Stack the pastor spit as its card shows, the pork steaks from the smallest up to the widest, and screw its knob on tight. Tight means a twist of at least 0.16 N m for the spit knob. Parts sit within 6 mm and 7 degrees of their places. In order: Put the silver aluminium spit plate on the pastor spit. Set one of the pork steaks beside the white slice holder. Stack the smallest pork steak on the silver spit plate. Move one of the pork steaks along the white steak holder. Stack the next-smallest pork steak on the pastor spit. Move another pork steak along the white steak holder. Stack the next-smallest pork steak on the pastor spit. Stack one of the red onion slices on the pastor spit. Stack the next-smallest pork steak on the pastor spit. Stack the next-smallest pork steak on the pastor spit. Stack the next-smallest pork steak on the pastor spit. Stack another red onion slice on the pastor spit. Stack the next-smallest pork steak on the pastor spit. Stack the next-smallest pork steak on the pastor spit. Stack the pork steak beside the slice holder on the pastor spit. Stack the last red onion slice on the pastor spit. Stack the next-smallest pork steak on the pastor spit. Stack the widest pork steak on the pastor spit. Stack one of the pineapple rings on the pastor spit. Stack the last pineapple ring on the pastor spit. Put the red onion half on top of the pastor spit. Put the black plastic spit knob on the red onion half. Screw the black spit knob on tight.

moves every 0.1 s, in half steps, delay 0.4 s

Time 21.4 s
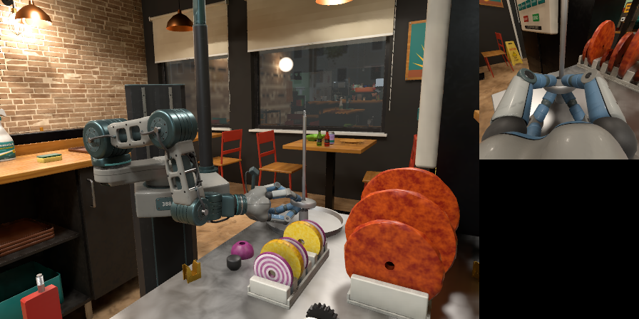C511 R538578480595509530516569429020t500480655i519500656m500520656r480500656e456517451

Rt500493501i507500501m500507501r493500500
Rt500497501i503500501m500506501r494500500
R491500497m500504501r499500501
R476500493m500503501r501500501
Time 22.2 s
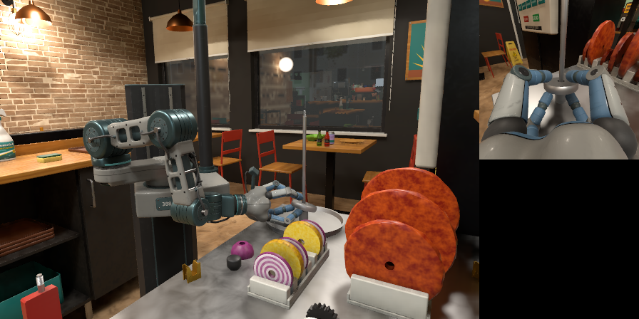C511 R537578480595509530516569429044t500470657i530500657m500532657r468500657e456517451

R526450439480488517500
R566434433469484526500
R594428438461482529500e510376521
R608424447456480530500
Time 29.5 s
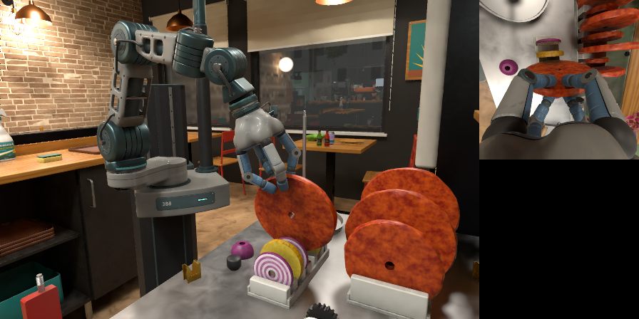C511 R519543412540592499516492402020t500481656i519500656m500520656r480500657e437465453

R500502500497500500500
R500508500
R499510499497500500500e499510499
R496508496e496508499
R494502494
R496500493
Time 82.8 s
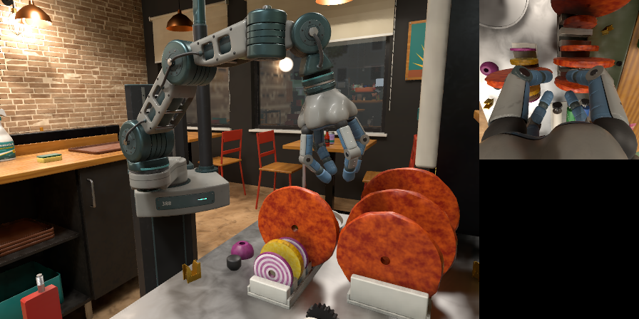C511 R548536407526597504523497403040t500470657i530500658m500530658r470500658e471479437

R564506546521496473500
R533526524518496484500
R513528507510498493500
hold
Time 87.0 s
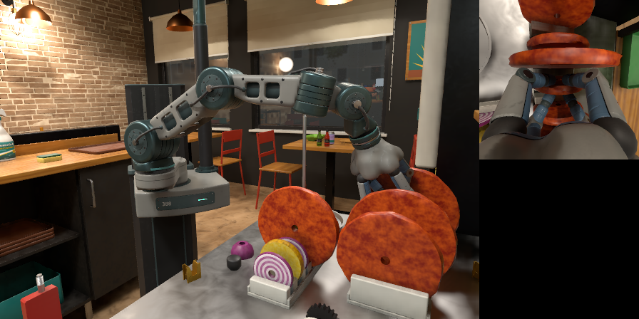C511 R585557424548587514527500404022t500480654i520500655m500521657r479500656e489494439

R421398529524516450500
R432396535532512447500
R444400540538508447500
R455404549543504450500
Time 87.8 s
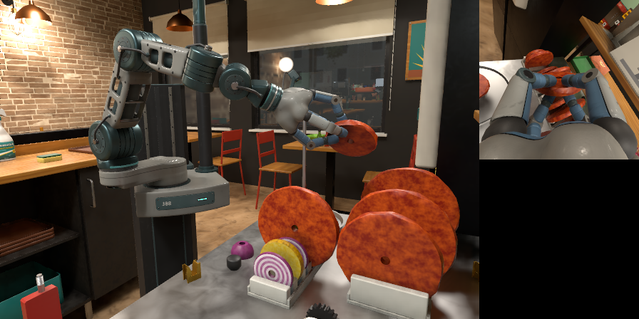C511 R554516435591540511506516401021t500481654i519500655m500521657r479500656e438469456

R447470611549492481500t500523487i463501473m499458466r540501470
R447492608542490491500
R450510602530488498500
R468522578517490503500
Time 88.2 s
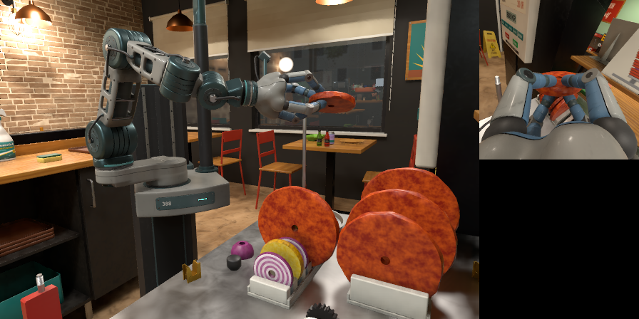C511 R545500452597507521515549414021t500481654i519500655m500521657r479500656e428467462

R495526548509492503500
R512522523
hold
hold
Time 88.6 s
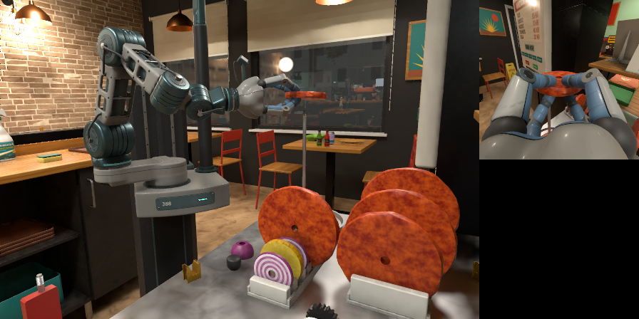C511 R534499474596495527523569431021t500481654i519500655m500520656r479500656e422465471

Rt500522487i463501473m499458466r540501469
Ri463501473m499458466r540501469
R501502499i464501473m499458466r540501469
R503514500i464501474m499458466r540501469
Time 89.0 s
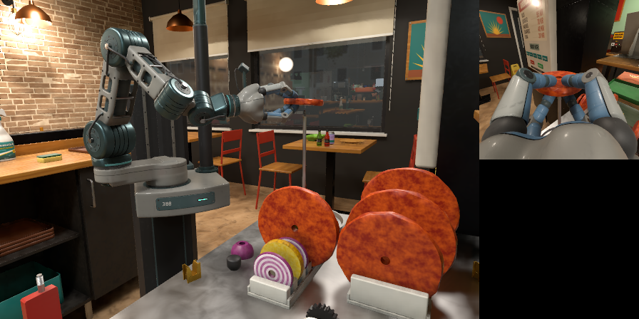C511 R535502478596496529524571433021t500481654i519500655m500520656r479500656e424465471

R504528501t500522488i464501474m499458466r540501469
R503536503i464501474m499458466r540501469
R500536500i464501474m499458466r540501469
R500536500500500500500i464501474m498458466r540501469
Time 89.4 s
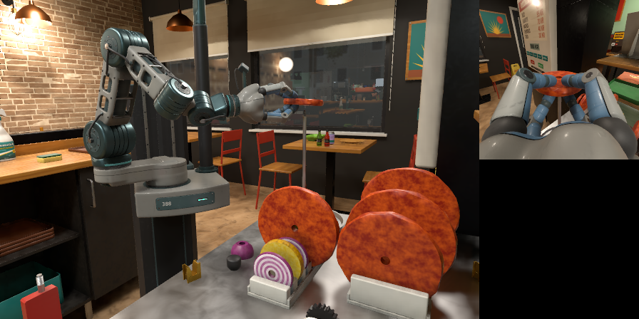C511 R535503478595496530524571433021t500481654i519500655m500520656r479500656e424465471

R500540500i464502474m498458466r540501469e520520491
R500558500500500503500i464502474m498458466r540501469
R499580501499500504500i464502474m498458466r540501469
R501604499497500506500i464502474m498458466r540502469
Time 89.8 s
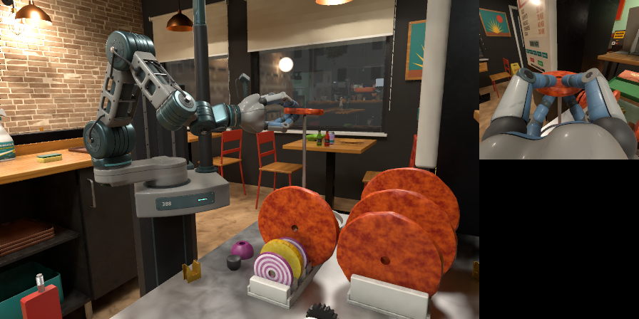C511 R535510478595496529524571433021t500481654i519500655m500520656r480500656e429468468

R501618499497500506500i464502475m498458466r540502469
R500624500499500507500i464502475m498458466r540502469
R500622500500500506500i464502474m498458465r540502469e546596467
R499608501499500504500i464502474m498458465r540502469e534590477
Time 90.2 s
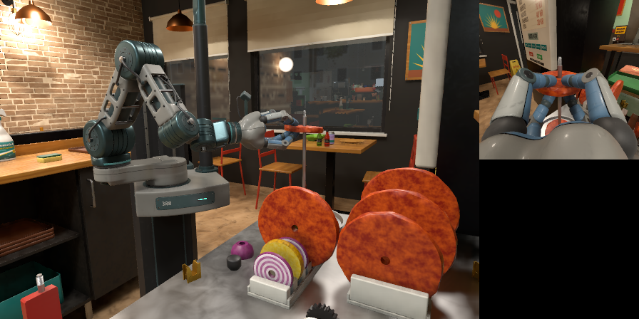C511 R536524478596499529522571433021t500481654i519500655m500520656r480500656e435474464

R499592501499500504500i464502474m498458465r540502469
R500570500i464502474m498458465r540502469
R499548499i464502474m498458465r540502468
R499524501i464502474m498458465r540502468
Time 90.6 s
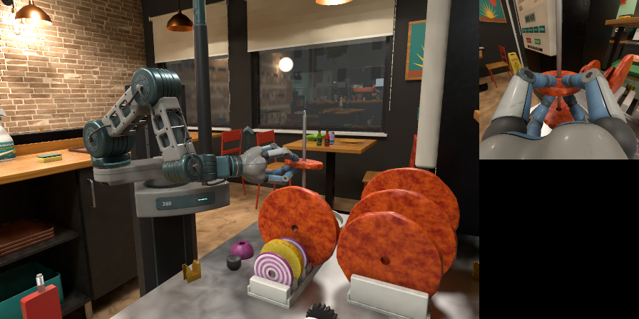C511 R536550478596503529518571432020t500481654i519500655m500520656r480500656e447491455

R500508500i464502475m498458465r540502469
Ri464502475m498458465r540502469
Ri464502475m498458465r540502469
Rt500521488i464502475m498458465r540502469
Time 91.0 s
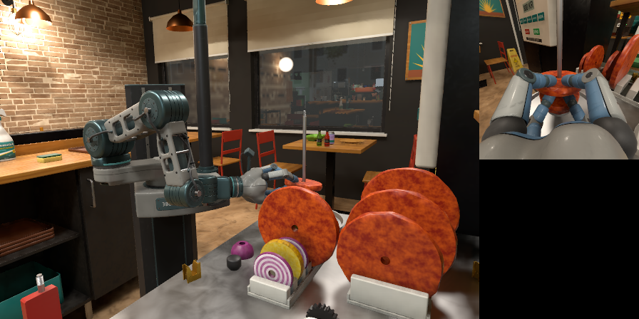C511 R536563478596505529517571432020t500481654i519500655m500520656r480500656e451505452

Rt500511495i480501490m499476486r523501487
Rt500501500i499500500m500501500r499500500
Rt500498500i502500500m500502500r498500500
Rt500496500i504500500m500504500r496500500
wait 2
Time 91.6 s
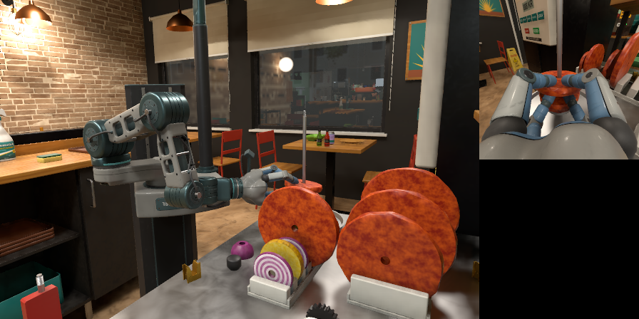C511 R536564478596505529517571432021t500480654i519500655m500520656r480500656e452506452

Ri500500499
hold
R491502497
R476504493
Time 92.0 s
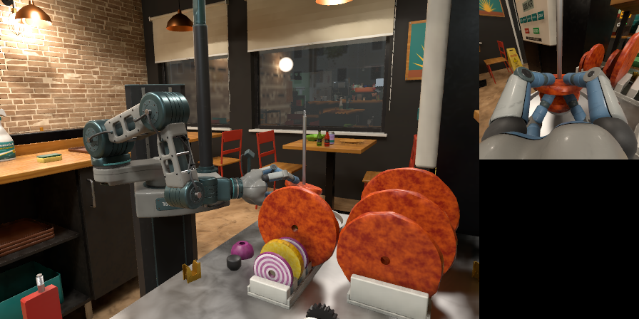C511 R536564478596505529517571432029t500476655i524500656m500524656r475500656e452506452

R465510490m500499499r500500499e460510506
R463514489r501500499
R460510486499498501500t500501499e451506508
R457504475499496504500e449492495
R477492458493490516500t500499501i502500501m500503501r498500501e460454483
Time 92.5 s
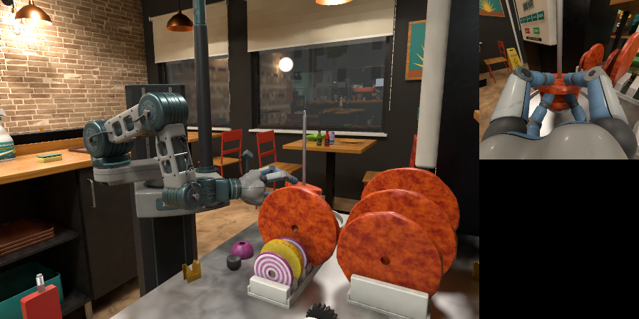C511 R534564478596505529517571431031t500476655i524500655m500526657r474500656e450507451

R519486432486480534500t500496502i504500501m500504501r497500501e483412478
R557486416478478551500t500495503i505500502m500504501r496500502e501390496
R570492417471486558500t500496502m500503501
R566494427464494560500t500497501r498500501
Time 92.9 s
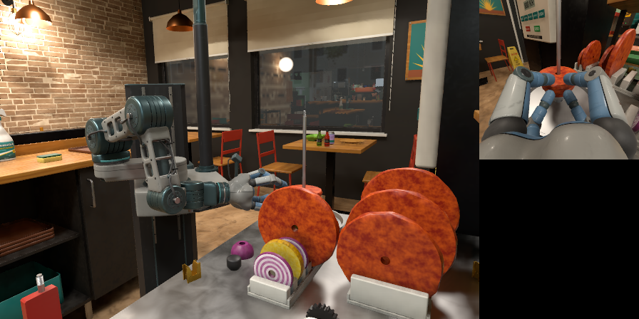C511 R525566474595506530517570431029t500477654i524500655m500525656r475500655e440508452

R557498441461500560500i502500501
R548500454460502558500
R536500466458502557500r499500500
R524498473455500557500
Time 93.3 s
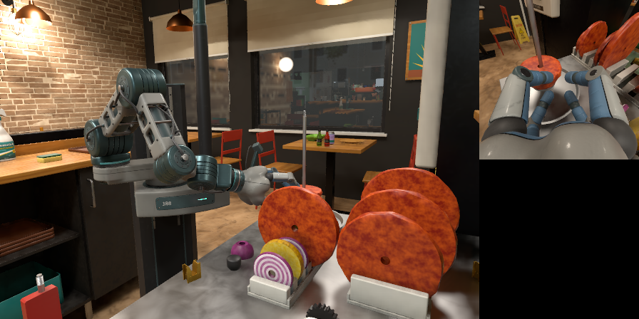C511 R533565459584539539506564423038t500472657i528500657m500529657r472500657e440490450

R513494479454498556500
R500492483452494551500e556496538
R489488486452490549500
R477484486450486546500
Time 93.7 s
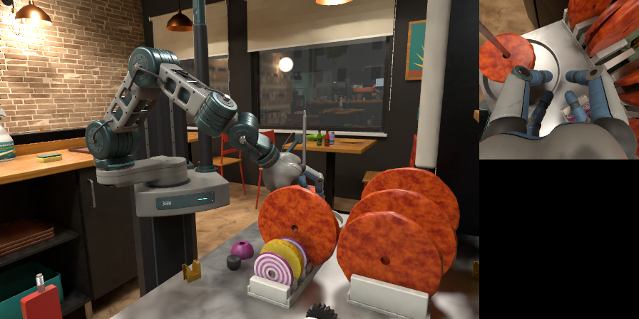C511 R543566448559577522485538409040t500470657i530500657m500529657r471500657e448479455

R470482488449482540500
R462480485448476536500
R455478481444470532500
R464490479451472525500
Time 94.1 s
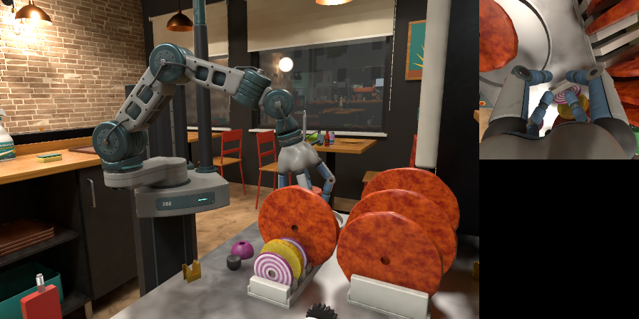C511 R542565443527596495482500402040t500470657i530500657m500530657r470500657e459477462

R481512482469480514500
R494522489485488507500
R499516493
R500504500497498503500
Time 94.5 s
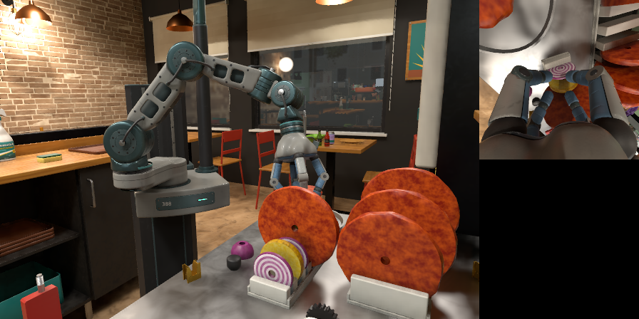C511 R534560438507593463501463407040t500470657i530500657m500530657r470500657e465475471

hold
hold
R506522497t500503500i496500500m500497500r504500500
R513540493t500507498i488500496m500488496r511500496
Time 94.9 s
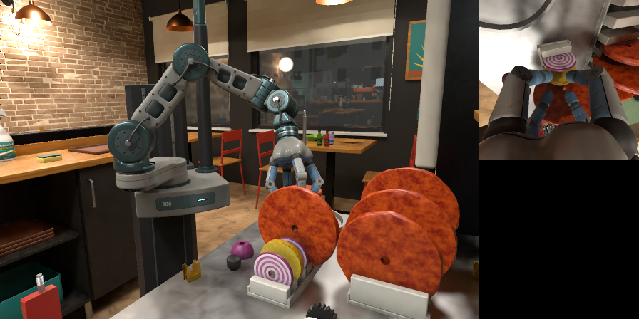C511 R532562435506587451512450414040t500470657i530500657m500529657r470500657e467475474

R517550489t500503500i497500500m500497500r503500500
R515548490t500509496i486500494m500486494r514500494
R513542493t500498501i502500501m500503501r497500501
R508532494i504500502m500505502r496500502
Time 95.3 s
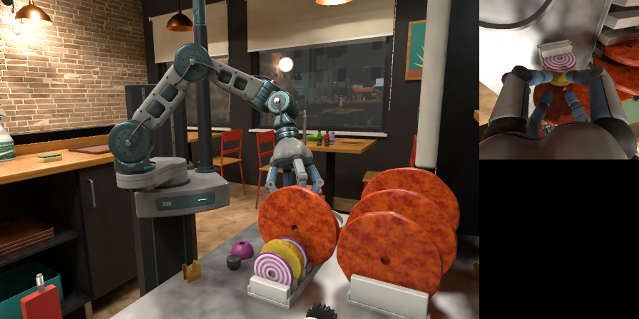C511 R532563435505587450513450414039t500471657i529500657m500529657r471500657e469476474

R506518497i508500504
Ri505500502
hold
Ri501500500
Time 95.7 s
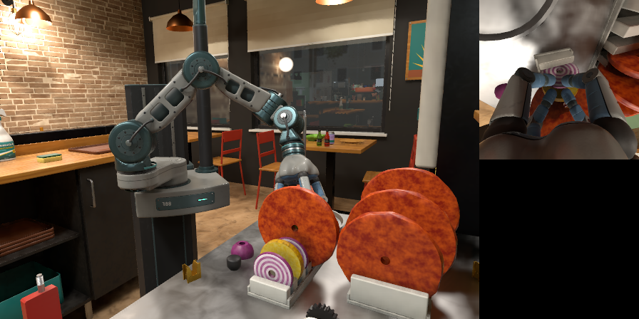C511 R536573433505586450513450414022t500478655i519500654m500519654r481500654e474481473

hold
Rt500504500i494500500m500495500r504500500
hold
Rt500504500i494500500m500495500r505500500
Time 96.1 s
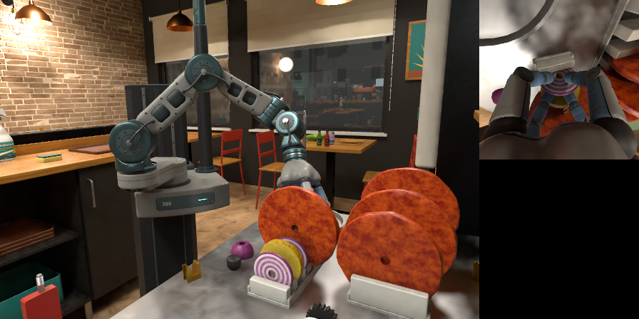C511 R536576432505587450513450414034t500473657i527500658m500526657r474500657e476482472

Rt500504500i494500500m500495500r505500500
Rt500504500i494500500m500495500r505500500
Rt500504500i494500500m500495500r505500500
Rt500504500i500500499m500501500r505500500
Rt500504498i490500495m500491496r508500496
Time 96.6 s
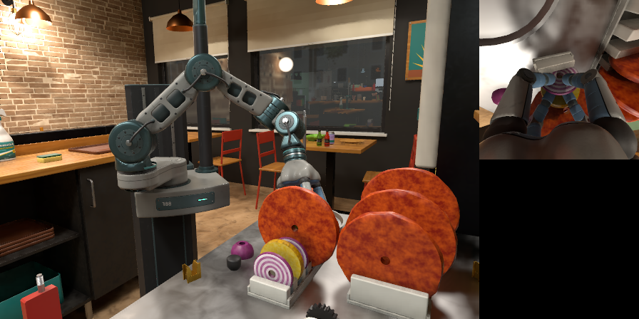C511 R536576432505587450513450414025t500478657i521500658m500521657r478500657e475482472

Rt500515491i472500483m500473484r525500485
Rt500525483i459500469m500459470r538500470
Rt500527481i455500463m500458465r542500465
Rt500525483m500459466
R491484497i456500464
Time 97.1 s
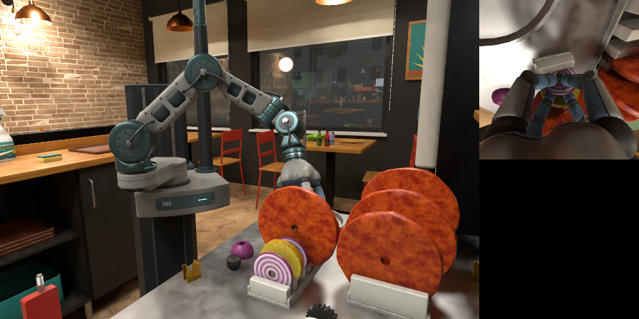C511 R536575432505587450513450414019t500482657i518500658m500519658r482500658e475482472

R487458502t500524484
R483428509500504494500m500460467
R483406517510506482500
R487394524521508467500
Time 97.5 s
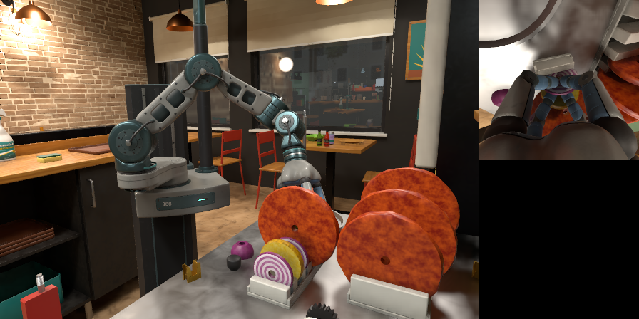C511 R537576433507587451514451414011t500485655i516500657m500515656r484500657e475482472

R495388531532508456500t500523485m500461468r539500468
R499388530539508446500
R497390525542508443500
R499394524545508443500
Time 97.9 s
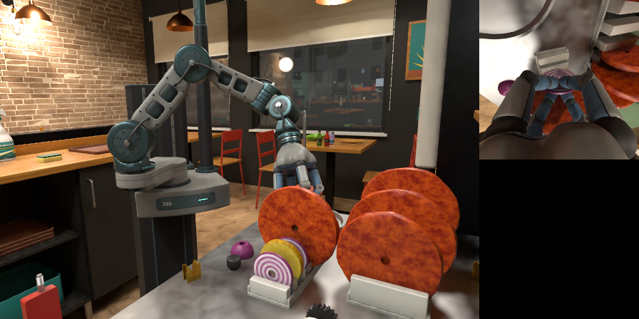C511 R535563435512588454509453412009t500486654i514500657m500514656r486500656e466475472

R499398524546506444500
R497402525546504444500
R496404530547502443500
R496410535548500443500
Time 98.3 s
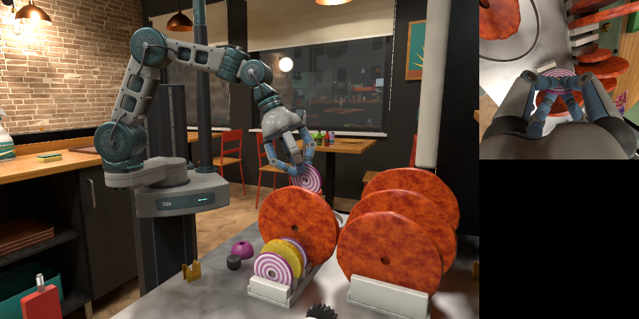C511 R535540442542587475491477403009t500486654i514500657m500514656r486500656e440465471

R496416544549498444500
R495426557550498446500
R495436574553496449500e483504517
R497456589550492454500e496506516
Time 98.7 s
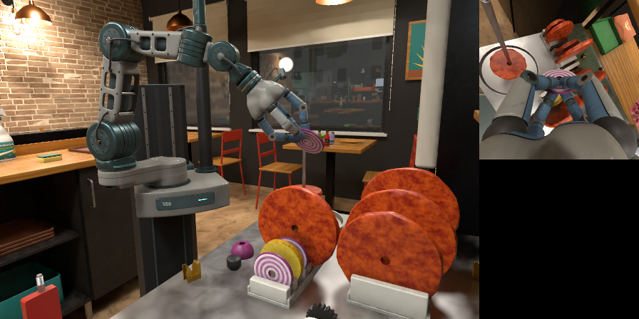C511 R535519448573569498485514402009t500486654i514500657m500514656r486500656e422461472

R500482603548490463500
R509506590537490474500
R519520558521494487500t500522486m501462468
R517520528
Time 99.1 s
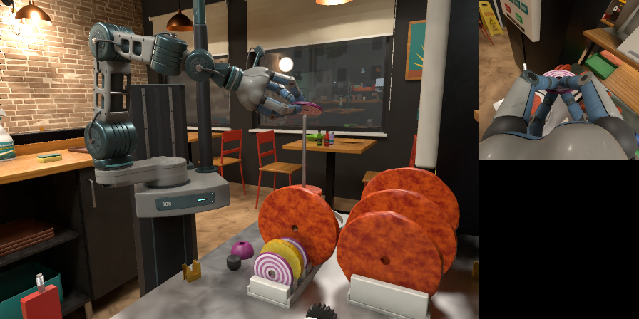C511 R535503460592534518498551414009t500486654i514500657m500514655r486500655e415461475

R510510510501498499500
hold
R500500500
hold
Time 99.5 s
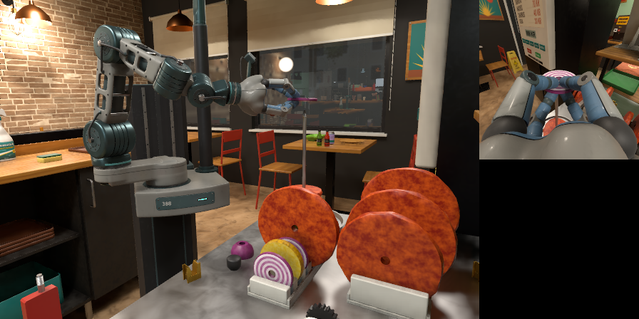C511 R537502477595511528513570430009t500486654i514500657m500514655r486500655e418462476

R500502500
R500514500499500496500
R499530501496500493500
R499538501497500494500
R500534500
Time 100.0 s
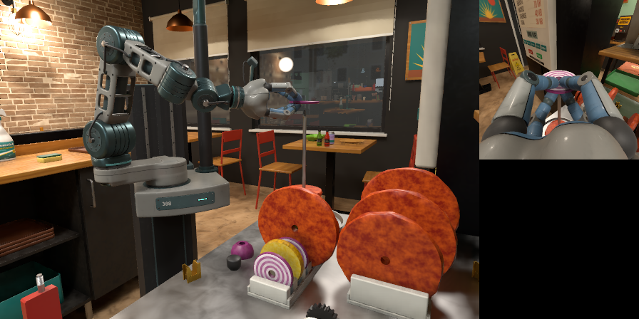C511 R538503479595510529514570430009t500486654i514500657m500514655r486500655e420463475

R500534500
R501536501
R501552501499500507500
R500572500496500516500
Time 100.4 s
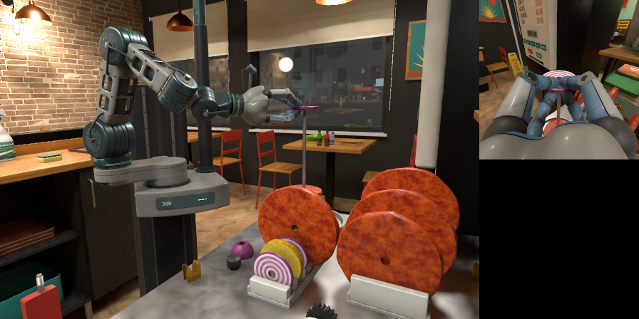C511 R538508479595507529516569429009t500486654i514500656m500514655r486500655e423464473

R500594500493498521500t500521487i458501464m501462469r539501467
R503608500493500524500e534522488
R503616500492500526500e537526491
R501612501492500526500m501462469
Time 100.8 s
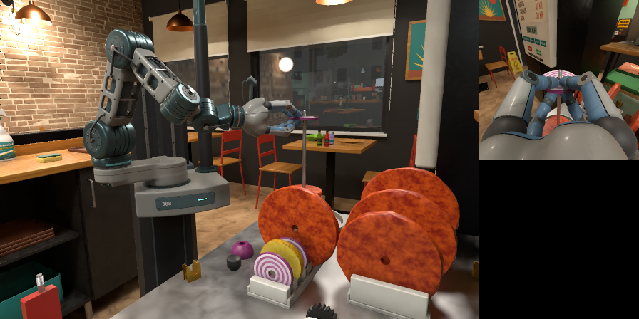C511 R538516479595509529515569429009t500486654i514500656m500514655r486500655e428467470

R501600501493500524500m501462469
R501584501496500518500m501462469
R500562500496500510500m501462469
R499542499i458501463m501462468
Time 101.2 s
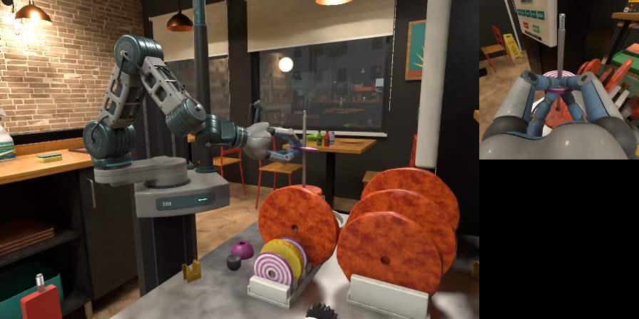C511 R538539479592526528504566425009t500486654i514500656m500514655r486500655e435471467

R499522499m501462468
Ri458501463m501462468
Rm501462469r539501467
Rm501462469r539501467
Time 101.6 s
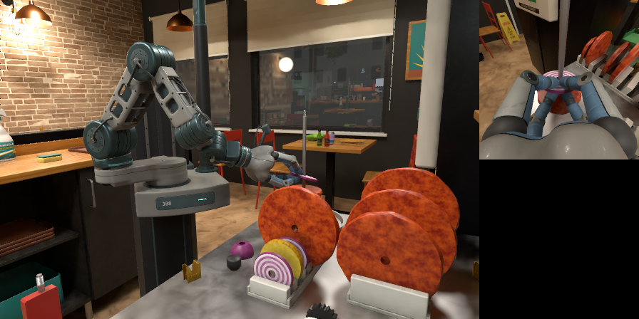C511 R538557479588538527497564423009t500486654i514500656m500514655r486500655e443476465

R500500500i458501463m501462469r539501467
Rt500511495i476500485m501478487r522500486
Rt500500499i499500500m500500499r500500499
Rt500498500i502500500m500502500r498500500
Rt500496500i504500500m500504500r496500500
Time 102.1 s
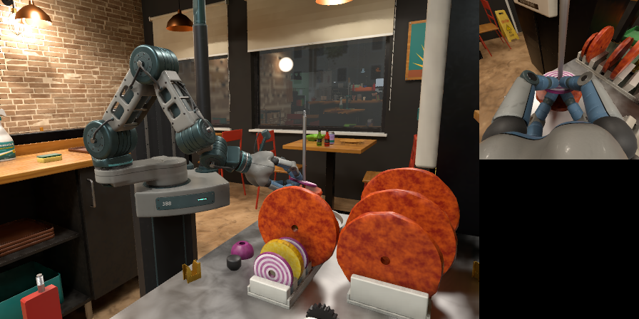C511 R538560479588538527496563423009t500486654i514500656m500514655r486500655e445477464

Rt500489501i514500499m500512500r488500500
Rt500485502i515500499m500514501r486500501
Rt500488502i512500500m500512501r488500501
Rt500496502i504500501m500505501r495500501
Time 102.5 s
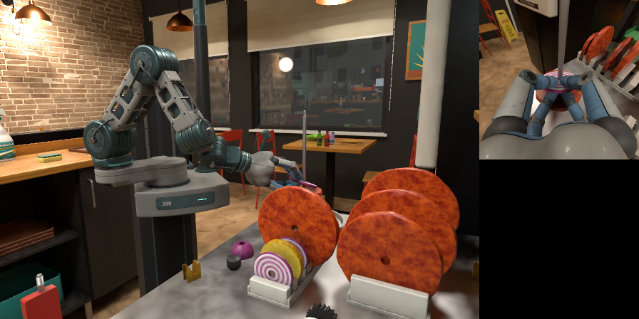C511 R538560479588538527496563423014t500484655i516500657m500516656r484500656e445477464

R491500497
R476502493
R460504489
R455506486
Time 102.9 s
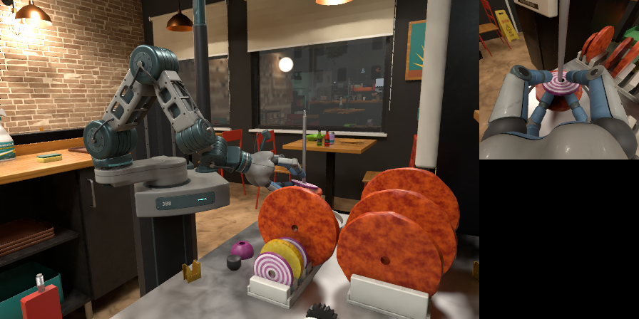C511 R538560479588538527496563423042t500469657i530500657m500530657r470500657e445477464

R447500479501500507500r499500501
R437484467503498517500
R433464462503492531500e418448523
R437452470501486551500
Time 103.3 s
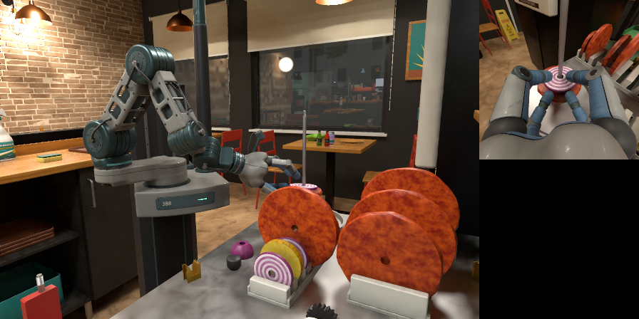C511 R532560478588538527496563423041t500470658i530500658m500530657r471500657e442477463

R456450493495480562500
R479456530487474565500
R509468568477468558500
R538478601468464550500
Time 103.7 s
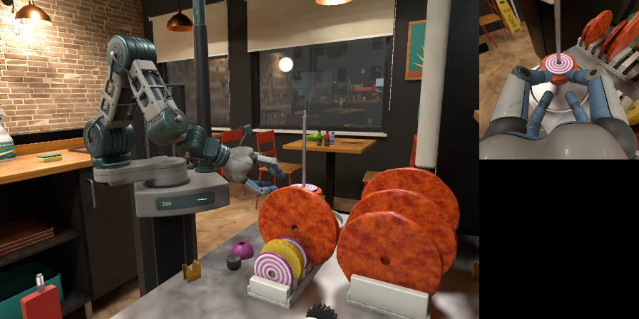C511 R519556471580551530489563423041t500470658i530500658m500530657r470500658e431471464

R565488617462462539500
R586496618458464526500
R602502611455468515500
R614504598452472506500
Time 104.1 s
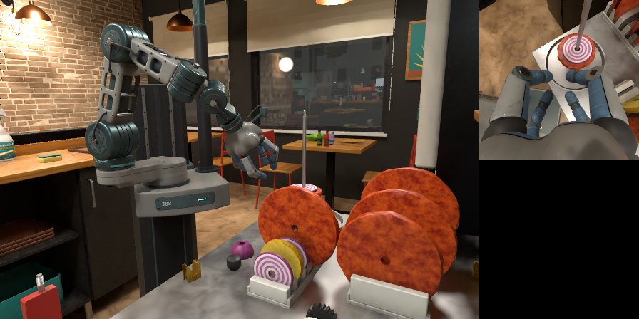C511 R516549480545582534482546413041t500470658i530500658m500530657r470500658e425463471

R625506578449478501500
R631506552448484496500
R633506524448490493500
R634504494448496493500
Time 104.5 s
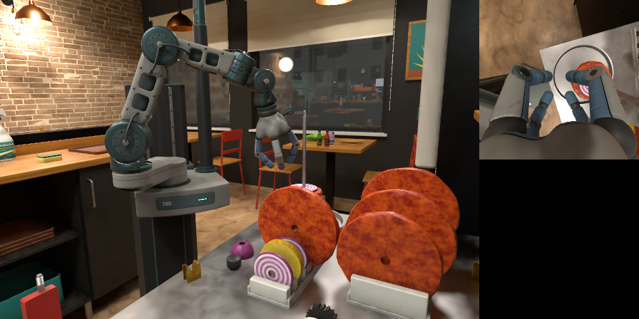C511 R533549502523596515499516401041t500470658i530500658m500530657r470500658e448465473

R633502468450500493500
R625500446453504493500
R614498424456508493500
R604496408460508495500
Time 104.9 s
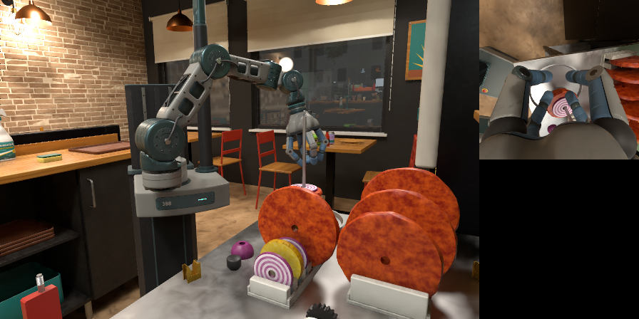C511 R560551509524596483510480402041t500470658i530500658m500530657r470500658e478474489

R595496400465510496500
R582496396470510496500
R566504413479508496500
R545514440489504497500
